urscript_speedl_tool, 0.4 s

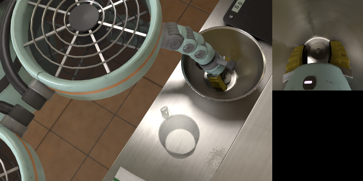R 142 1135 460, 52 82 -23, -41 0 -91, 57. Camera 2060, -13 93 35, 99 14 0

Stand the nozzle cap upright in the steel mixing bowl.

speedl(in_tool([0.051, -0.002, -0.122, 0.01, 0.02, 0.01]), a=5)
rq_move(74)
